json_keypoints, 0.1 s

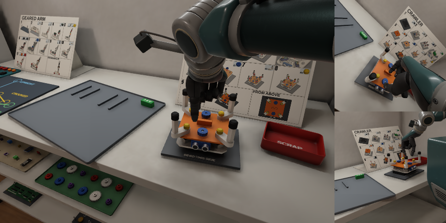R 504 -8 136, 0 0 -100, 89 46 0, 19, tips 15 23 124, 15 71 125, 6 44 74, -10 40 66, -22 39 60. Camera 171 -230 377, 62 59 -53, 68 -73 -1
{"arm": {"points": [504.2, -8.5, 256.1, 486.4, -17.1, 136.1, 521.5, 1.0, 136.1], "thumb": [14.8, 23.0, 124.1], "index": [15.1, 71.1, 125.5], "middle": [6.1, 43.8, 74.2], "ring": [-10.1, 40.2, 66.3], "little": [-21.7, 38.9, 59.9]}}

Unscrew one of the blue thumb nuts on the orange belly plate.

{"arm": {"points": [504.0, -13.1, 245.5, 486.2, -22.1, 125.5, 521.5, -3.8, 125.5], "thumb": [14.8, 22.7, 124.1], "index": [14.9, 71.6, 125.2], "middle": [5.9, 43.8, 73.7], "little": [-21.4, 38.7, 59.5]}}
